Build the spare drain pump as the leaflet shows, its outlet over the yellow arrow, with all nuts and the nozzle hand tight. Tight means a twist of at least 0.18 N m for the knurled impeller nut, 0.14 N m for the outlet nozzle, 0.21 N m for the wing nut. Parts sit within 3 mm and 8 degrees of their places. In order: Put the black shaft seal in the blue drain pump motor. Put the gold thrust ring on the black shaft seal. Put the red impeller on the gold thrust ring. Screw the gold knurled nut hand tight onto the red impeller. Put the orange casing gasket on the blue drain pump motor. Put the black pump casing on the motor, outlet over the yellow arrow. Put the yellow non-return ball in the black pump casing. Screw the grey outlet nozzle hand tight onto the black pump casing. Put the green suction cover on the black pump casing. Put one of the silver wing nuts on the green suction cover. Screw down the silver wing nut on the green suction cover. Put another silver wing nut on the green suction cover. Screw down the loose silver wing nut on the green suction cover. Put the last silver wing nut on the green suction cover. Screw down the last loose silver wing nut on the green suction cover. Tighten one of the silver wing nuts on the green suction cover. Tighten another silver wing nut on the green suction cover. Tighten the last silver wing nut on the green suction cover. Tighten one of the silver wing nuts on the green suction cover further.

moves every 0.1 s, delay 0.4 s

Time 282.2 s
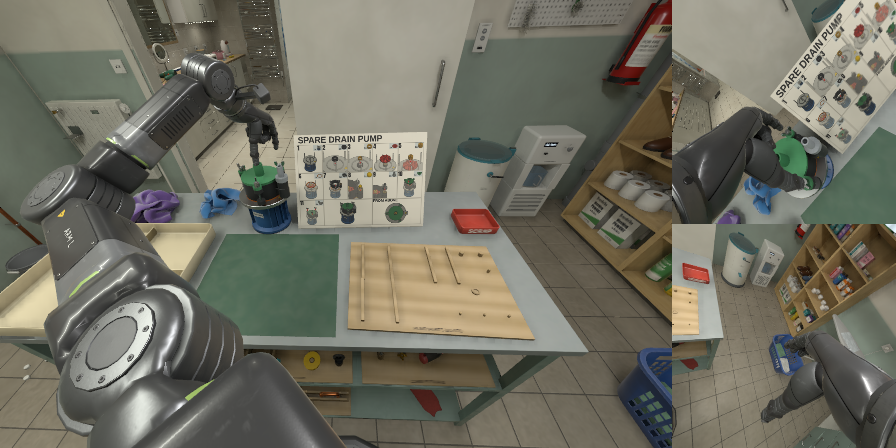C541 R622528229500600500572500569096t515488623i521606624m504606625r487607622l472604602e585505140 L452572403498600500464500407057t515502625i515404626m507456574r490459566l478461559e401555322 E545540

B492509491
hold
hold
hold
hold
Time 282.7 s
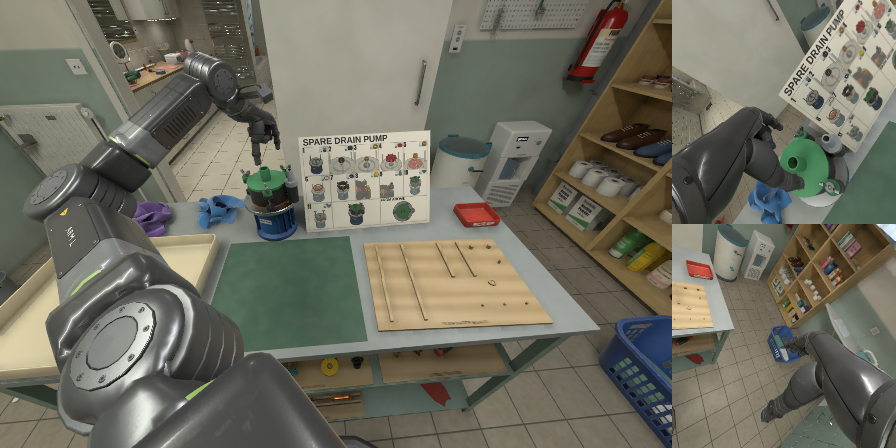C541 R625528229501600500572500569096t515488623i521606624m504606625r487607622l472604602e590505140 L454573402499600500464500407057t515502625i515404626m507456574r490459566l478461559e406554321 E545540

hold
hold
hold
hold
L507499508500510500500t500499500
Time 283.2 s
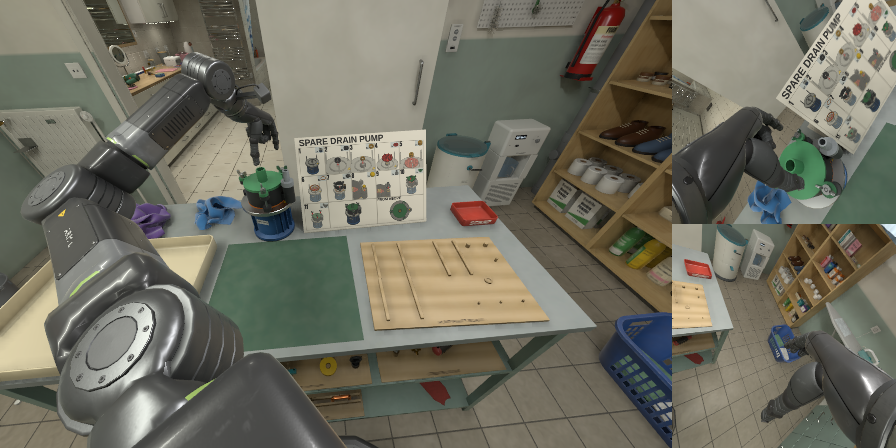C541 R623528229500600500572500569096t515488623i521606624m504606625r487607622l472604602e586505140 L453572402499600500464500407057t515502625i515404626m507456574r490459566l478461559e402555322 E545540

L510501516500521500500t500494500i500505500
L511506520500529500500t500490500i500509500
L511509520500531500500t500490499i500509499
L510513517501523500500t500490499i500508499
L509517513501513500500t500490500i500510500
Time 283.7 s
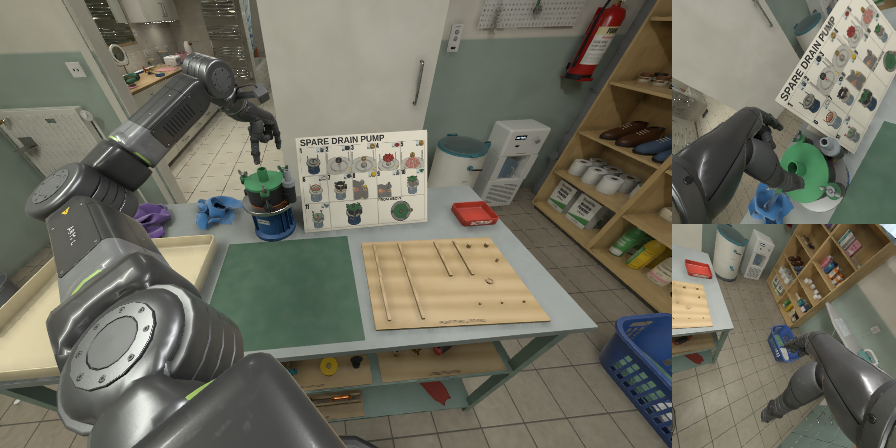C541 R623528229500600500572500569096t515488623i521606624m504606625r487607622l472604602e587505140 L454572405499600500455500411057t515502625i515405626m507456574r490459566l478461559e403554323 E545540

L505521507t500499500i500504500
L503524503500502500500t500496500i500505500r500500499
L502523501t500501500r500501500
L502520500t500497500i500505500
L502512499t500496500i500504500
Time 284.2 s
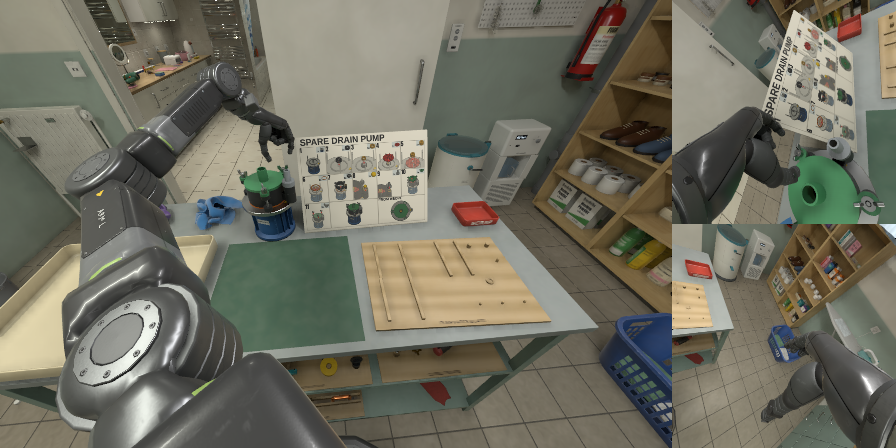C541 R623528229500600500572500569096t515488623i521606624m504606625r487607622l472604602e586505139 L459579413499600501424500435034t515486624i515420626m507456574r490459566l478461559e412552330 E545540

hold
Lt500499500i500501500
Lt500496500i500505500r500499499l501500500
Lt500499500i500501500r500499500
L501499500t500497500i500503500
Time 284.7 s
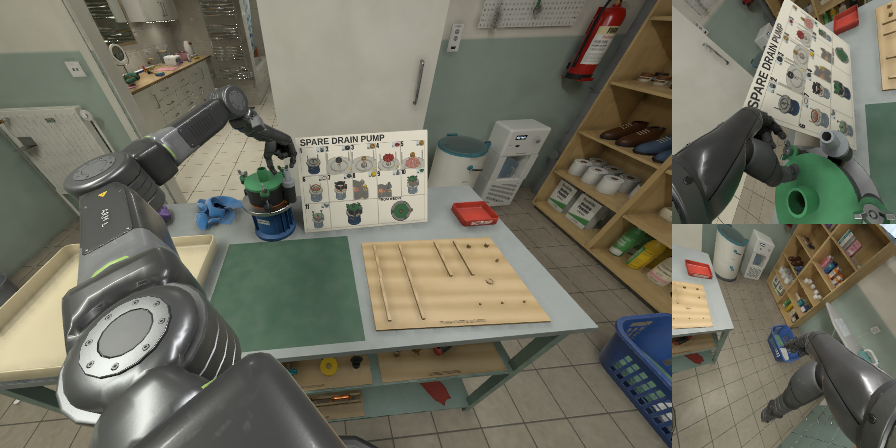C541 R623528229500600500572500569096t515488623i521606624m504606625r487607622l472604602e587505140 L459590414499600501423500436028t515484624i515425625m507456574r490460566l478461559e411553330 E545540

Lt500499500i500498500
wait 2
L501499500t500495500i500507500
L500499501t500489500i501512500
Lt500488500i501513500
L501499500500502501500t500489500i500506500
L501499500500512501500t500496500i500505500
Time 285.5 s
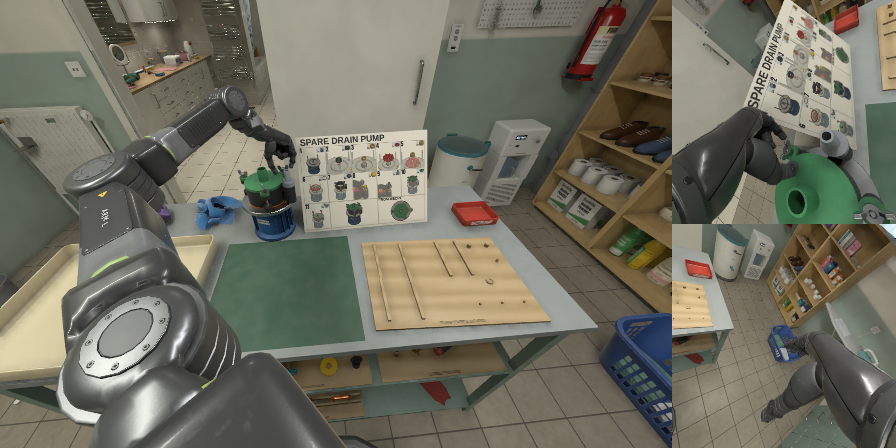C541 R623528229500600500572500569096t515488623i521606624m504606625r487607622l472604602e587505140 L459589414499600501423500436024t515480624i515426625m507456574r490459566l479460559e411554330 E545540

L501499500500522500500t500501500i500502500
L502499501500528500500t500494497i502510497m500500499r500500499l500500499
L501499501500529500500t499490497i502512496m500500497r500500497l500500497
L501499501500529500500t499491497i502510496
L501499501501526500500t499489497i501511497m500500497r500500497
